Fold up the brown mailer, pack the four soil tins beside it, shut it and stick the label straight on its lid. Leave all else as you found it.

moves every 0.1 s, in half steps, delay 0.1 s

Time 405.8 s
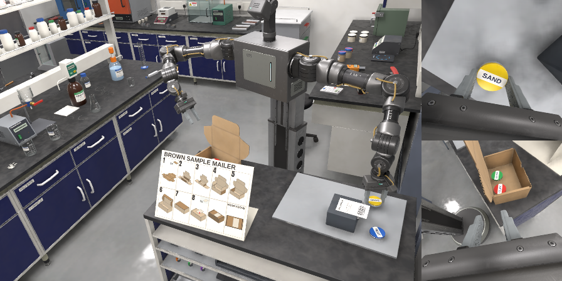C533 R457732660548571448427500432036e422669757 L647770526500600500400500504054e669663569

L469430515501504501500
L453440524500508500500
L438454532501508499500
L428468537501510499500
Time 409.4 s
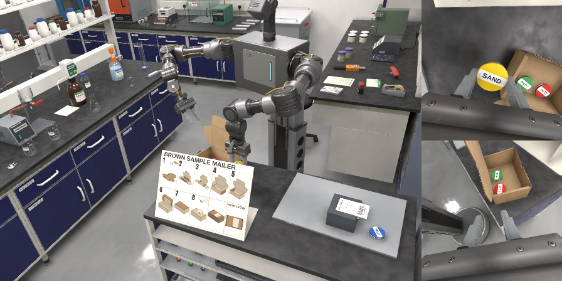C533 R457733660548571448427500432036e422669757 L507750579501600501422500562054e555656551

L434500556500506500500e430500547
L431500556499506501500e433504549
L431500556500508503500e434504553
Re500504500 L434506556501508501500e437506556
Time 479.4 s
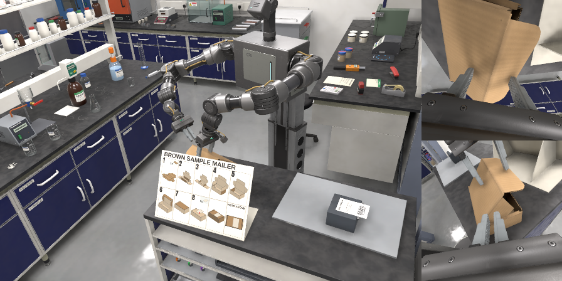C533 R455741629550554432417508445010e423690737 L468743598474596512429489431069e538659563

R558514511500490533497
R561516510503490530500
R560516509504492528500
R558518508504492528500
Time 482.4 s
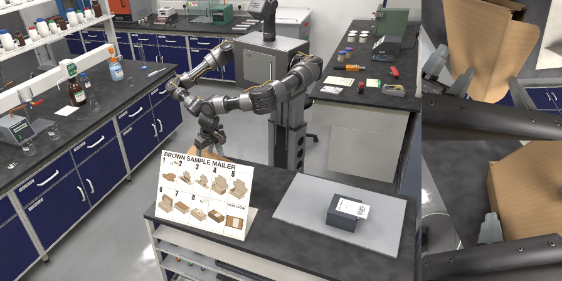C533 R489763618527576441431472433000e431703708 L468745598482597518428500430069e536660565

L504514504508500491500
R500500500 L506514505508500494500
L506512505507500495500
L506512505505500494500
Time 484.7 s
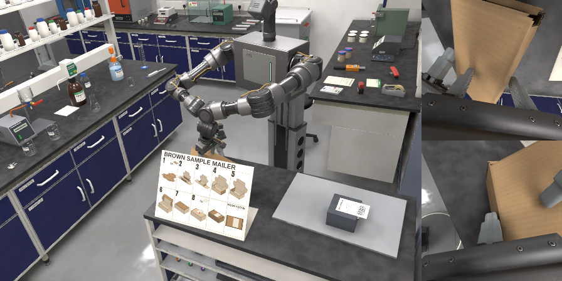C533 R489764618527576441431472433000e431703708 L471750600490596527429512431069e534664567

L500508500505500494500
L500510500507500493500
L500512500507500493500
L500510500507500493500
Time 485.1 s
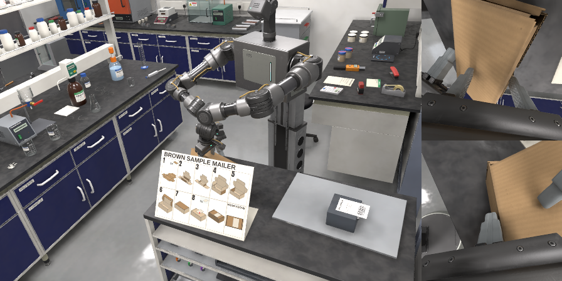C533 R489764618527576441431472433000e431703708 L471752600493595530429516431069e533665568

L500510500507500493500
L500510500507500493500
L500512500507500493500
L500510500507500493500
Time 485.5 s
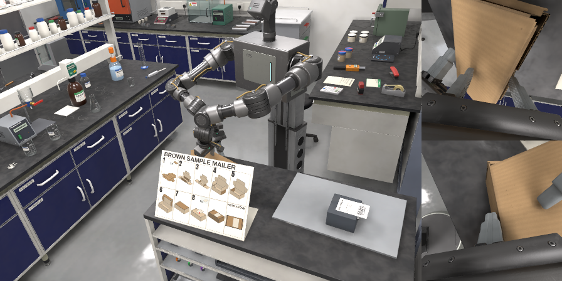C533 R489764618527576441431472433000e431703708 L470754600498594535430523432069e530667571

L500510500505500494500
L500508500504500496500
hold
hold
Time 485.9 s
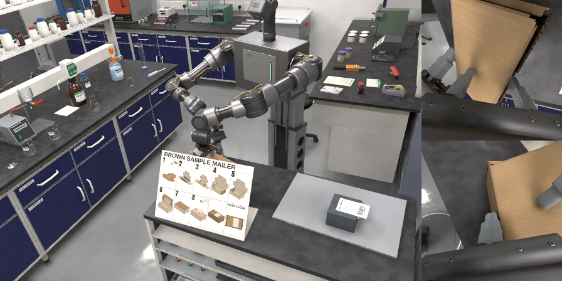C533 R489764618527576441431472433000e431703708 L470755600502592538431529433069e528668574

hold
L500502500497500503505
L497500497493500505510
L496500496488500510500
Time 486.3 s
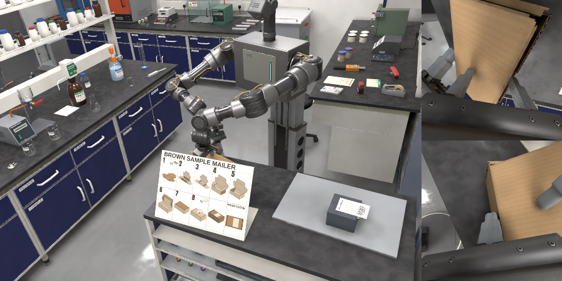C533 R489764618527576441431472433000e431703708 L470755599501593538431528433070e528668574

L494498495485500516500
L497494494482500519500
R504500501 L497494494481500521500
R503500506 L497498494482500519500
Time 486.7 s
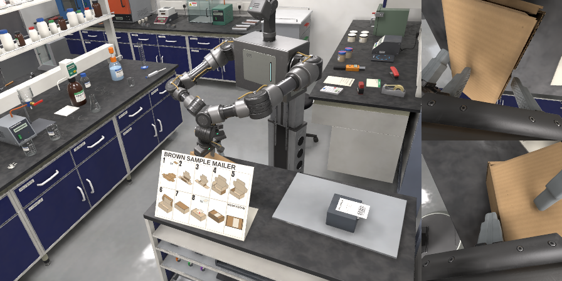C533 R489763618527576441431472433000e431703708 L469754599491596527429513431079e532667569

R503498508 L497502494485500516500
R500494511 L497504494485500513500
R500490511 L496506496485500513500
R498490511 L497508494486500515500
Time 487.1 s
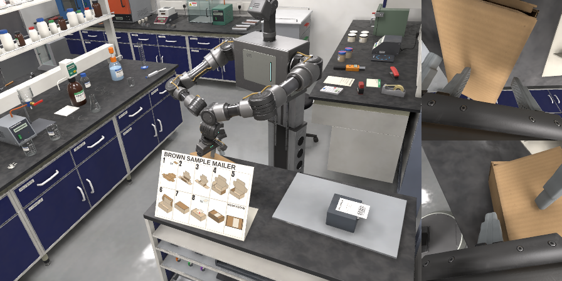C533 R490762620527576441431472433000e431703709 L469754599480597517428498431079e536666565

R498492511 L498510496489500512500e505500494
R499496507 L498510496492500509500
L498510496493500505500
R500500500
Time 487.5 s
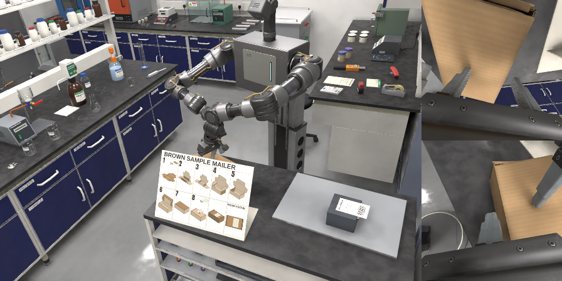C533 R490761622527576441431472433000e430702711 L469755598473596511429488431079e538666564

hold
L499504499499500501500
hold
hold
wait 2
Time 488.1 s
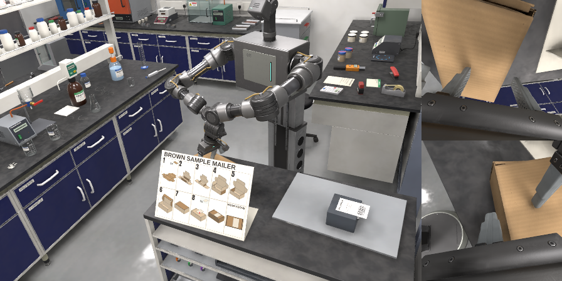C533 R490761622527576441431472433000e430702711 L468755598473596510429487431079e538667564

R499500499
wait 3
L500506497
L500508497
L500512497
L500512497
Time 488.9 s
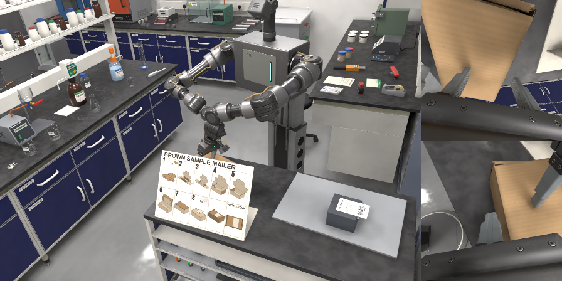C533 R490761622527576441431472433000e430702711 L468756598473596510429487431079e538667564

L499512499
L499510499
L499510499
L499510499
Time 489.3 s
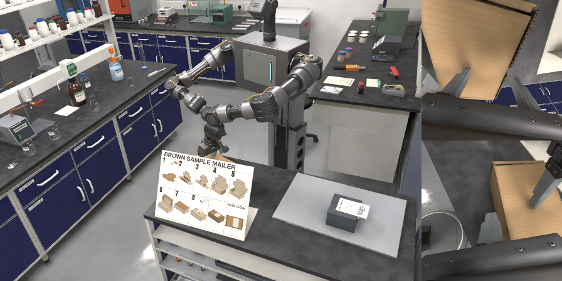C533 R490761622527576441431472433000e430702711 L468757598473596510429487431079e537668564

L499510499
L499510499
L499510499
L499512499
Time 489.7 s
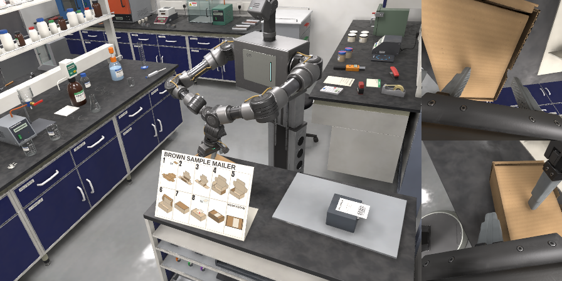C533 R490761622527576441431472433000e430702711 L468758598473596510429487431079e537669564

R499502499
L499512499
hold
hold
L499508499
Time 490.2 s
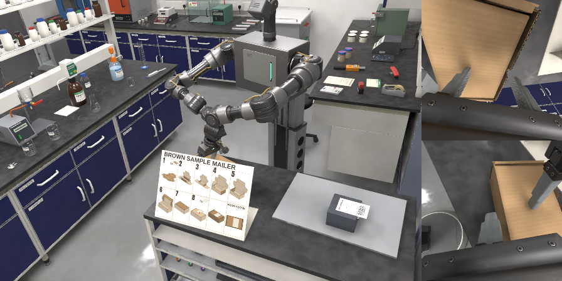C533 R490761622527576441431472433000e430702711 L468758598473596510429487431079e537669564

L499506499
L499504499
L500500497
L500498497
L500496497
L501492496
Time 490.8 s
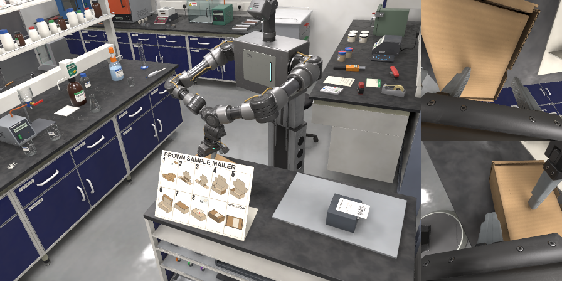C533 R490761622527576441431472433000e430702711 L468758598473596510429487431079e538669564

L500490497
L500488497
L500488500
L501486499
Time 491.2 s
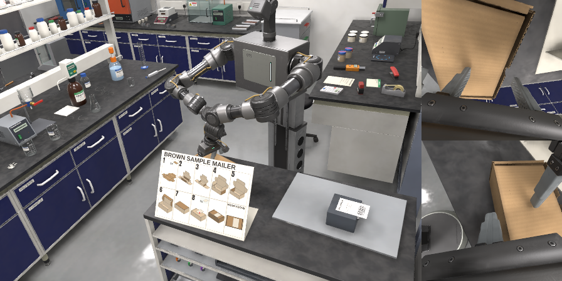C533 R490761622527576441431472433000e430702711 L468756597472596510429486431079e538667564

L501486499
L501488499
L501490499
hold
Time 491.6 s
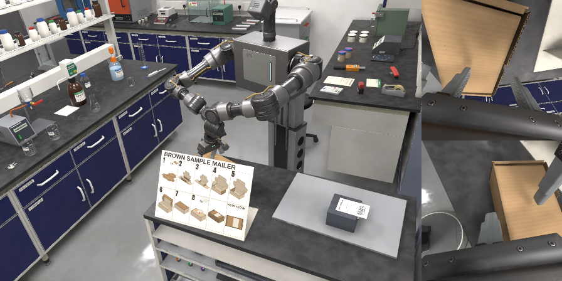C533 R490761622527576441431472433000e430702711 L469753597472596509429486431079e538666563

hold
hold
L503498497497502500500
L510494493494504503497
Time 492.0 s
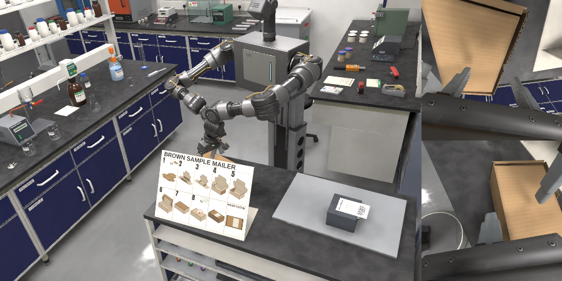C533 R490761622527576441431472433000e430702711 L469753597472596509429486431079e539665563

L519490485490506505507
R501498501 L528490479486510506496
R499496504 L533486473482512508500
R495490509 L538482467479514508500e529472475
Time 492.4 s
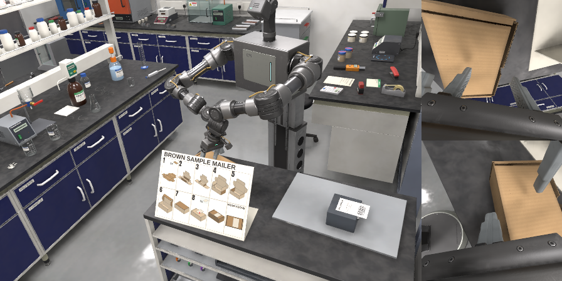C533 R490761622527576441431472433000e430702711 L473751593469595503426478437072e541663560

R491484513 L540480466478516509496e533470476
R488476519 L540482466478516509500
R483472525e481470521 L540482466479514511496
R480466528 L540482466478512512500
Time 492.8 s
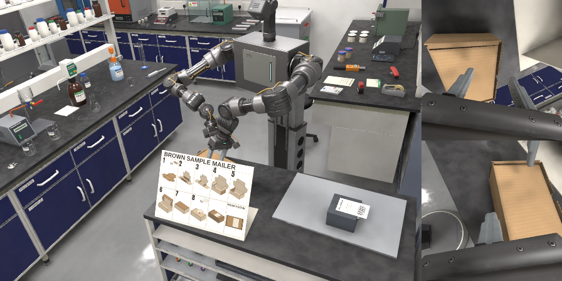C533 R488757626527576441431472433000e428700713 L481747586462592492422464450064e548658555

R476468526501500499500 L543488466478510515496
R471470525503500497514 L545492466479508516500
R465474520506500497507 L545494466479506519496
R460480514507500495509 L544496467481504521500
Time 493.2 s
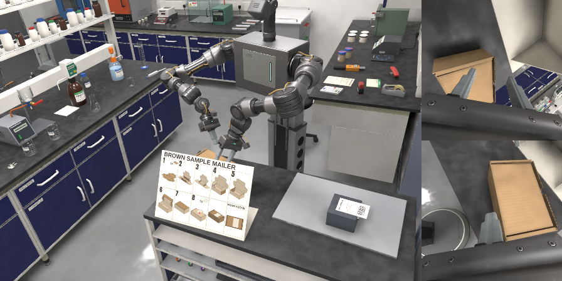C533 R482751631528576442431474433000e424693719 L490744579452586482423448462056e558657550

R455484510508500494500 L546498469484504523496
R452490507508500494509 L546500469485502525500e598542471
R454492506508500494500 L547502470485500525497
R452492505508500494504 L544502473487498526500
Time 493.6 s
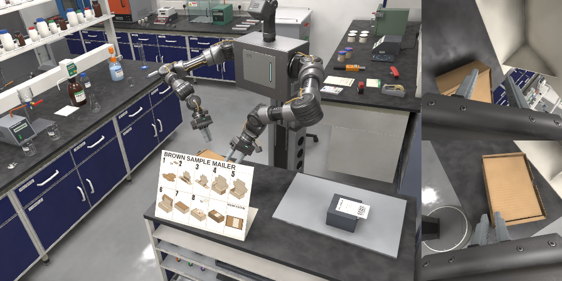C533 R473748633531578446430480431013e422687724 L499744573438574473433432470049e575664543

R454492506508500494500 L540500474488498525496
R456496506510500495504 L540500474488498525500
R456496503510500495500 L540498472488498525497e644614536
R453496503508500494505 L545498466487498526500e631610550
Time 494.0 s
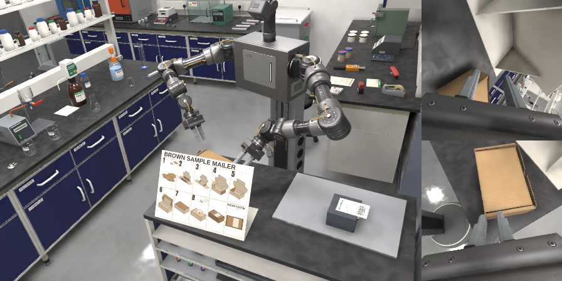C533 R463747634534580451429487430021e420683726 L507745568428560467445420475042e602681542

R452494505508500494500 L547498464487498529497
R452496505510502493503 L550500464486496530500
R455496502508502494500 L551500466486496530496
R460496502508500494500 L555502467486496530500
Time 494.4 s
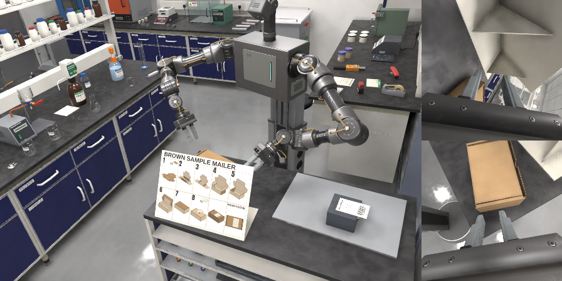C533 R454746635538581456428496430029e420679726 L518745561419544461461410481035e624697551

R470496503 L563502471485496527497
R482498502504500498500 L567502475487496526495
R490500502 L570502478488496522500
R496500502503500500504 L570502480489496520500
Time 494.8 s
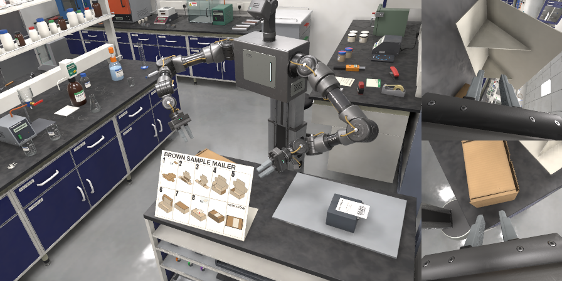C533 R448745635540582459428500430029e419677725 L531745555414525455478403489030e636700557

L570504483492496517500
R500498500500500500500 L574506484493496513497e532488513
R500498500500500500497 L575506487495496509500
R500500500 L573506489496496507500
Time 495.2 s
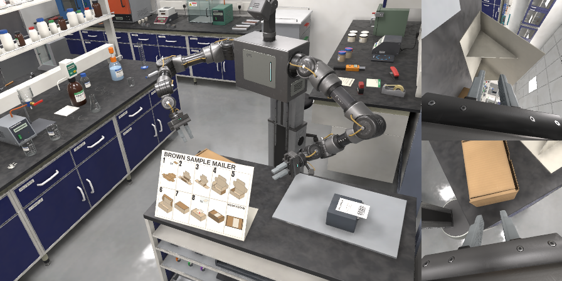C533 R448745635540582459428500430033e419677724 L546746551413514452488401494027e645698560

L576506491497494506500
L578506493499494504500e540486521
L576506494e545486525
L575506493497496503503e541486524
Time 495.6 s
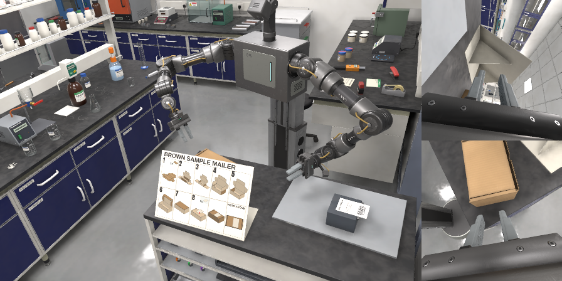C533 R448745635540582460429501430030e419677724 L562748549415510449492401495027e652695563

L576506491497494503500e535488524
L575506490e531488523
L575506490499496501496e530488520
L575506487497496503500e528490520
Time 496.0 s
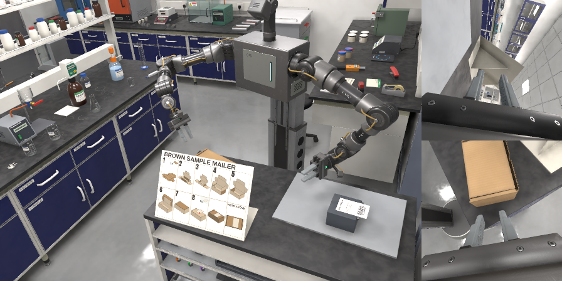C533 R448745635540582460429500430030e419677724 L578749548416508447493400496030e660692568

L575506487e525490520
L574504484499496501500e525490520
L574504482e525492523
L573506480499498501500e528494529
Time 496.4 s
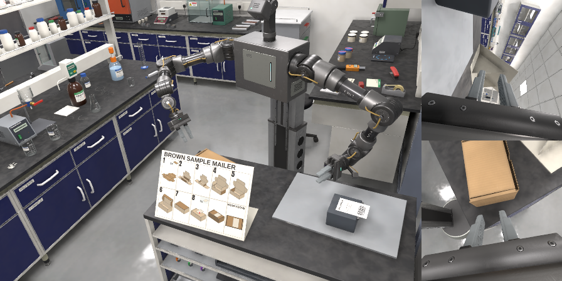C533 R448745635540582460429500430030e419677724 L593750545417506445495400496026e665689572

L573504477499498501500e528496531
L571506476499498501503e527500533
L570504472e524502530
L570506469499498501497e522506532
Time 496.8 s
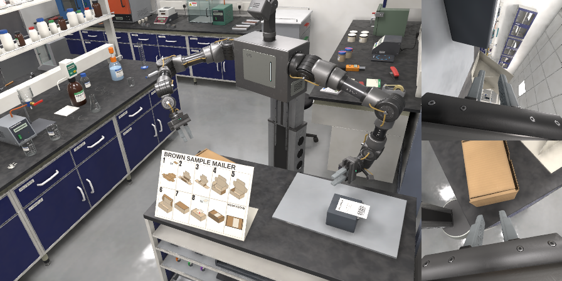C533 R448745635540582460429500430030e419677724 L608751540417505444496400497029e671688578

L570506469e520510532
L570506469e517514535
L568504468e517520540
L565504465e516528545
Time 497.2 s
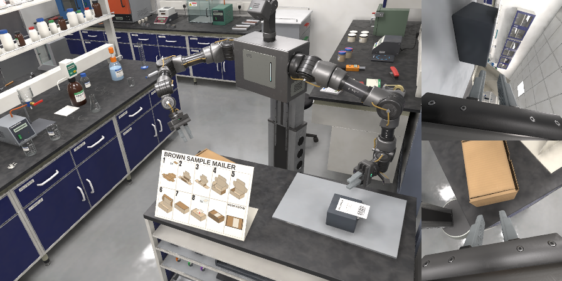C533 R448745635540582460428500430030e419677724 L623752533417505444496400498024e675690585

L564506461e512536546
L559506454e503548544
L547506446e491554533
L533508438e481556518
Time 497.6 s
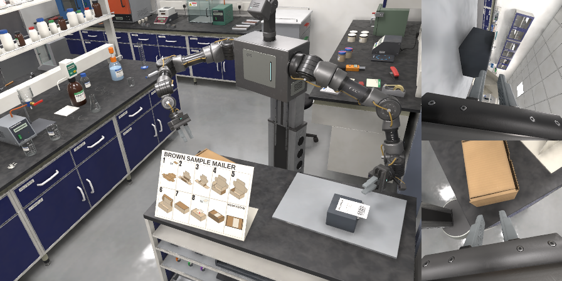C533 R448745635540582460429500430030e419677724 L635753524417504444497400498024e677697594

L520508437e472552501
L511506442501500501500e468544487
L502504453e472532483
L500504467e478522485
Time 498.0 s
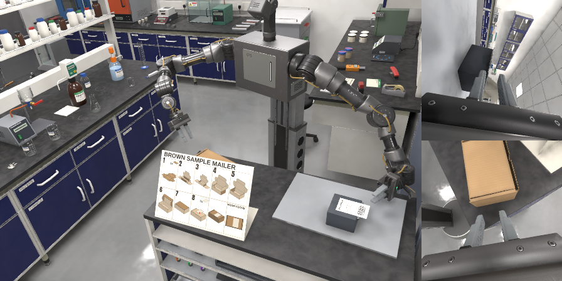C533 R448745635540582460428500430030e419677724 L639755512417504444498400497024e672708595

L501502482
hold
hold
hold
L497500497
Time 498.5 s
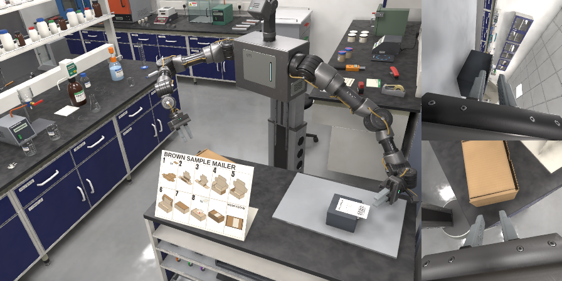C533 R448745635540582460428500430030e419677724 L639755509417504444497400497024e668712593

L494500495
L488500492
L483500489
L478502485
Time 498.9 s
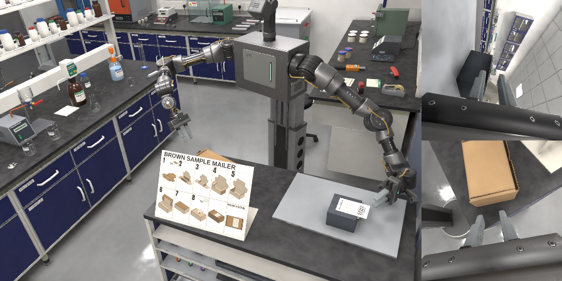C533 R448745635540582460428500430030e419677724 L638755508417504444497400497024e668711592

L477502484499500499503
L475502483
L475502485500500500500
L480502487500500500497
